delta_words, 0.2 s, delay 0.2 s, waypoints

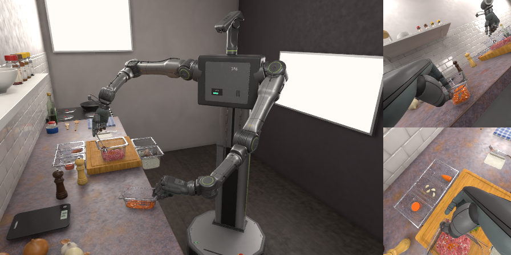R -588 535 1495, 0 74 -67, -51 58 64, 11, tips 18 35 148, 18 77 149, 8 52 88, -12 48 78, -26 46 71. L -158 659 1009, -70 71 12, 71 71 -4, 0, tips 19 -45 147, 20 -65 149, 7 -53 74, -12 -51 67, -26 -50 60. Camera 722, 0 32 95, 100 0 0

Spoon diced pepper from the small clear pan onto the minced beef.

R right 13 down 7 away 2 tipaway 0 close 5t500503500i500497500m499500499r500500499l500500499 L near 1 tipaway 0t502491497i502511496m500501501r500501500l501501500
